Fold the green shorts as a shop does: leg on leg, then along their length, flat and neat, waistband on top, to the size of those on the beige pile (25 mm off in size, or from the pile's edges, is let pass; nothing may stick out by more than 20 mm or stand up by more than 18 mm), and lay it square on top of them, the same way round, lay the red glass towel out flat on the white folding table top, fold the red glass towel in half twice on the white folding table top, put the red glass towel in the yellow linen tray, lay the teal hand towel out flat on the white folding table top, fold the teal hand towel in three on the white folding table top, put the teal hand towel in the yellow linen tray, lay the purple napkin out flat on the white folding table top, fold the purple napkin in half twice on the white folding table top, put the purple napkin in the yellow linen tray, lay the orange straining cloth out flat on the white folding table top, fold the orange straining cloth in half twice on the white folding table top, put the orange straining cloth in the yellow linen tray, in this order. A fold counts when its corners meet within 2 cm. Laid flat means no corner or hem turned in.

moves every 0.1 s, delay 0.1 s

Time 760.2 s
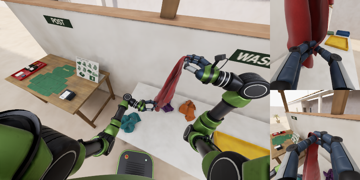C552 R565564349460503592591492540000t500497641i512504644m488504644e587641279 L544667343599508512511507401000t500504645i512496647m488496647e457654272 E508552

hold
hold
hold
hold
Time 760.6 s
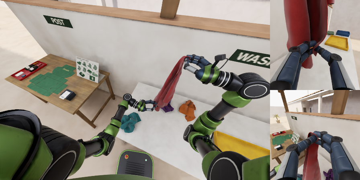C552 R565564349460503592591492540000t500497641i512504644m488504644e587641279 L544667343599508512511507401000t500504645i512496647m488496647e457654272 E508552

hold
hold
R499499499 L498498500
R499500500501501499500 L496497501501499500500
R499500501501501498500 L494497501502498501500
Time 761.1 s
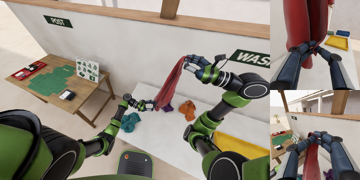C552 R565564349460503592591492540000t500497641i512504644m488504644e587641279 L544667343599508512511507401000t500504645i512496647m488496647e457654272 E508552

R499500501501501498500 L493497501502498501500
R499500500501501498500 L493497502502498501500
R499500500501501498500 L493496502502498501500
R500500500502501498500 L493496502502498501500
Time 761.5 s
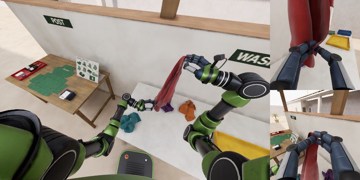C552 R566564349461503592591490539000t500497641i512504644m488504644e587641279 L542666344599509514513509401000t500504645i512496647m488496647e456654271 E508552

R500500501502501498500 L494497502502498501500
R500500501501501498500 L494497502502498501500
R499500501501501497500 L494496502501498501500
R499500501501501497500 L493496502501498501500
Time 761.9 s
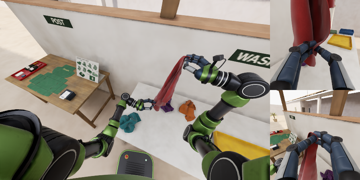C552 R566564350462502593592487538000t500497641i512504644m488504644e587641279 L540665345598510517516511402000t500504645i512496647m488496647e455654271 E508552

R499500500501502498500 L493496502502498501500
R499500500501502498500 L494496502502498501500
R500501500 L494497502502497501500
R500501501501501498500 L494497502
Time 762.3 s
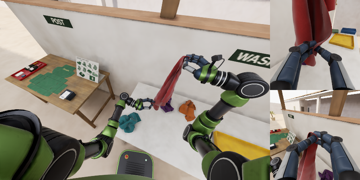C552 R566565351464502593592484536000t500497641i512503644m488504644e586641279 L538664346598511519518513402000t500504645i512496647m488496647e455655270 E508552

R500501501501501498500 L493497502502498501500
R499500501502501498500 L494496502502498501500
R499500501502501498500 L494496502502498501500
R499500500501501498500 L494496501502498501500
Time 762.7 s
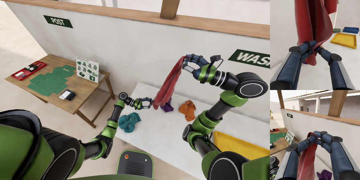C552 R566565352465502594592481535000t500497641i512503644m488504644e586641279 L536663348597512522520516403000t500504645i512496647m488496647e454655269 E508552

R499500500501501497500 L493496501502498501500
R499500500501501497500 L493497502502498501500
R500500500501501498500 L494497502502498501500
R500500501501502498500 L494496502502498501500
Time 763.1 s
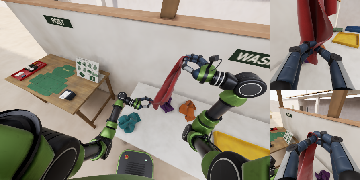C552 R567565352466501594592478533000t500497641i512503644m488504644e586641279 L534662348596512525522518404000t500504645i512496647m488496647e454655268 E508552

R500501501501502498500 L494496502502498501500
R499501501502501498500 L494496502502498501500
R499501500502501498500 L494496502502497501500
R499500500501501498500 L494496502
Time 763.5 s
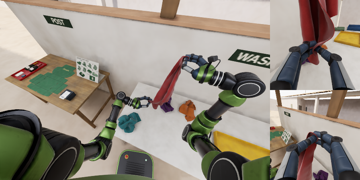C552 R567566353468501595592476531000t500497641i512503644m488504644e585642279 L532661350595513527524521405000t500504645i512496647m488496647e453655267 E508552

R500500500501501498500 L493496502502498501500
R500500501501501498500 L493497502502498501500
R500501501501502497500 L494497502502498501500
L494496502502498501500
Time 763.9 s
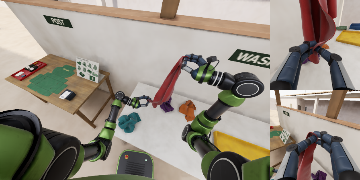C552 R567566354469500595591473530000t500497641i512503644m488504644e585642279 L530660351594514530527523406000t500504645i512496647m488496647e453655266 E508552

R500500500501502497500 L494496502502498501500
R500500500 L494496502502498501500
R500501500501501498500 L494496502502498501500
R500501500501501498500 L494496502502498501500
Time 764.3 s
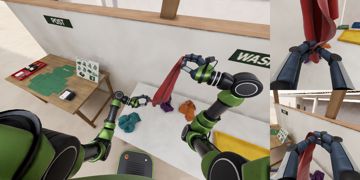C552 R567567354471500596591470528000t500497641i512503644m488504644e584642279 L528659352593514533528525408000t500504645i512496647m488496647e452655266 E508552

R500501501501501498500 L494496502502497501500
R499500501501501497500 L494496503502497501500
R499500500501501497500 L494496503503498501500
R499500500501502498500 L494496502503498501500
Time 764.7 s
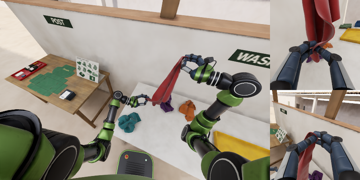C552 R568567355472500596591467527000t500497641i512503644m488504644e584642279 L527658353592515536531528409000t500504645i512496647m488496647e452656265 E508552

R500501500501502498500 L494496502502498502500
R500501500501502498500 L494496502502498502500
R500500500501501498500 L494495502502498501500
R500500500501501498500 L495495502502498501500
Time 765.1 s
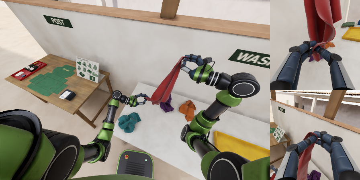C552 R568568356474500597590465524000t500497641i512503644m488504644e583642279 L525657355591515538532531411000t500504645i512496647m488496647e452656265 E508552

R500500500501501498500 L495496502502498501500
R500501500501501497500 L494496502502498502500
R499501500501501497500 L494496502503498502500
R499501500501502497500 L494496502
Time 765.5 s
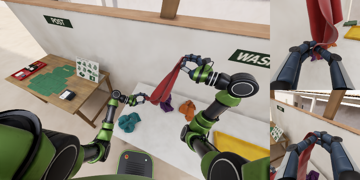C552 R568568356475500597590462523000t500497641i512503644m488504644e583642279 L523655356590516541534534412000t500504645i512496647m488496647e451656264 E508552

R500501500 L494496502502498501500
R500500500501502498500 L494496502502498501500
R500500500 L496497501502498501500
L498498500
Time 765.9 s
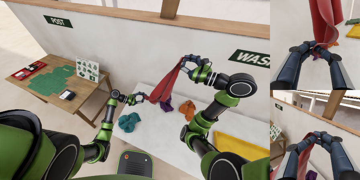C552 R569569357477499597589459521000t500497641i512503644m488504644e582642279 L521654357589516543535536414000t500504645i512496647m488496647e451656264 E508552

hold
hold
hold
hold
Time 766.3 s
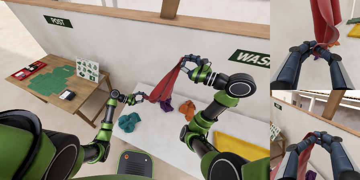C552 R569569357478499597589459520000t500497641i512503644m488504644e582643279 L521654357588516544536537414000t500504645i512496647m488496647e451656264 E508552

hold
R499499498
hold
hold
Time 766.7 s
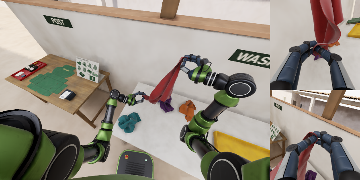C552 R569569357478499597589459520000t500497641i512503644m488504644e582643279 L521654357588516544536537414000t500504645i512496647m488496647e451656264 E508552

R499499498
hold
hold
hold
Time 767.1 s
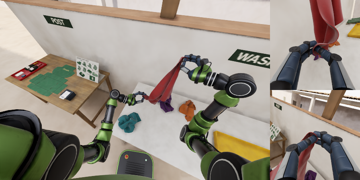C552 R569569357478499597589459520000t500497641i512503644m488504644e582643279 L521654357588516544536537414000t500504645i512496647m488496647e451656264 E508552

hold
hold
hold
hold
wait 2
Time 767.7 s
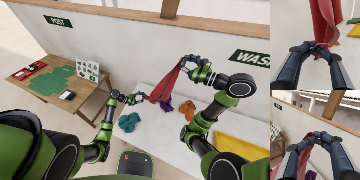C552 R569569357478499597589459520000t500497641i512503644m488504644e582643279 L521654357588516544536537414000t500504645i512496647m488496647e451656264 E508552

hold
hold
hold
hold
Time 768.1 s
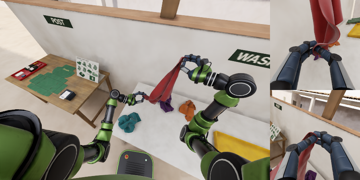C552 R569569357478499597589459520000t500497641i512503644m488504644e582643279 L521654357588516544536537414000t500504645i512496647m488496647e451656264 E508552

hold
hold
hold
hold
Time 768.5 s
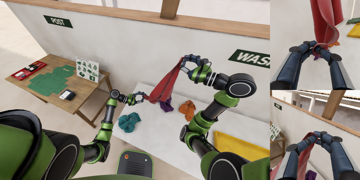C552 R569569357478499597589459520000t500497641i512503644m488504644e582643279 L521654357588516544536537414000t500504645i512496647m488496647e451656264 E508552

hold
R499500500501501498500 L495497501502499501500
R500502501501502496500 L491495504504497502500
R501504503502503493500 L485491508506495504500
R502505504503505492500 L481488510508493505500
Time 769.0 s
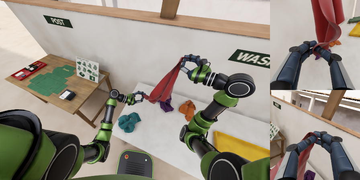C552 R569569357479499598588456519000t500497641i512503644m488504644e582643279 L519653358587516546537540416000t500504645i512496647m488496647e451656264 E508552

R502506504503506491500 L478486512509492506500
R502506504503506490500 L478485513509491506500
R502507504503506490500 L479484513509491506500
R502507505503506490500 L479484513510491506500
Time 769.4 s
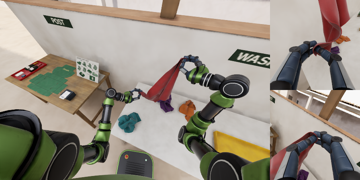C552 R570572359485497599583446511000t500497641i512503644m488504644e580644278 L512648363581517556541551425000t500504645i512496647m488496647e450656263 E508552

R502508505503506490500 L480484513510492506500
R503508506503506490500 L480484513510492506500
R503508506503506490500 L480484513509491506500
R502508506503506490500 L480484512509491506500
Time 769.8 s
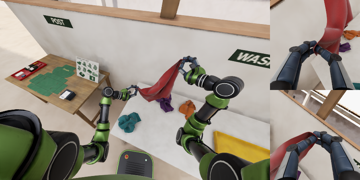C552 R571575362492495600577436503000t500497641i512503644m488504644e577645277 L505643368574516565544563435000t500504645i512496647m488497647e450656263 E508552

R502509505502506490500 L481483512509491507500
R502509505501507489500 L481483512509492508500
R502509506500507489500 L481483512508492508500
R502509506499507489500 L481483512508492508500
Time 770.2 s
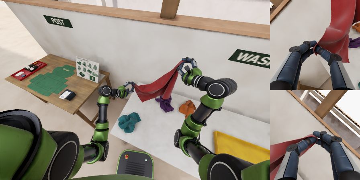C552 R572578364498494600568427496000t500497641i512503644m488504644e573647275 L498637373566514574544573447000t500504645i512496647m488497647e450656264 E508552

R502510507499507489500 L482483512507491508500
R502511507499507489500 L483482512508491509500
R503512506498507489500 L484482512508491509500
R502512506498507489500 L484481511508492509500
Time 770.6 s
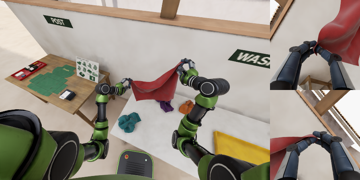C552 R573582367506494600557418492000t500497641i512503644m488504644e570648274 L491631378556514582541581458000t500504645i512496647m488497647e450655266 E508552

R502512506498507489500 L484481511507492508500
R502512507499507489500 L483481511507491508500
R502512507499507489500 L484481511507491509500
R502512506499507489500 L485482510507491509500
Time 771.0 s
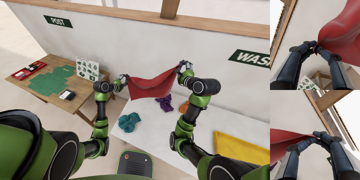C552 R575586370513495599545411490000t500497641i512503644m488504644e567649273 L485625383547511588536588470000t500504645i512496647m488497647e450655269 E508552

R502513506498507489500 L486481509508492509500
R502513506498507488500 L487481508508492509500
R502513506497507489500 L487481508507492509500
R502513505497507489500 L488482508507493510500
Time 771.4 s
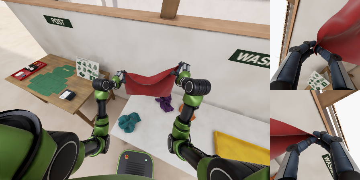C552 R576591373521495598531406489000t500497641i512503644m488504644e564650270 L480618387537508593528594481000t500504645i512496647m488497647e451654272 E508552

R502513505496507489500 L488481508506493510500
R502513505495507489500 L489481508506494511500
R502513505494507489500i500483490 L489481507506494511500
R502513505494507489500 L489482507506494511500
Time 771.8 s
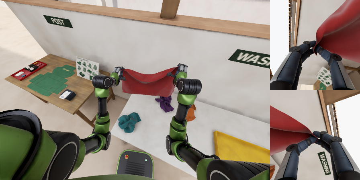C552 R576596375528497596518402491000t500497641i512503644m488504644e561650269 L476612390529505596517598490000t500504645i512496647m488497647e451653277 E508552

R502513505494507489500 L489482506506494511500
R502513505495507490500 L491482505506494510500
R501512503496506491500 L493484504505495509500
R501510502497505493500 L495487503504496507500
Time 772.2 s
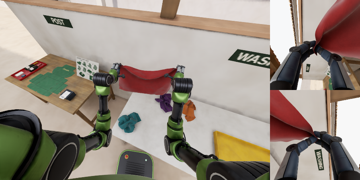C552 R577601377536499593504400497000t500497641i512502644m488504644e559650270 L472606393522502598505600497000t500504645i512497647m488497647e453652280 E508552

R501505500498503496500
hold
hold
hold
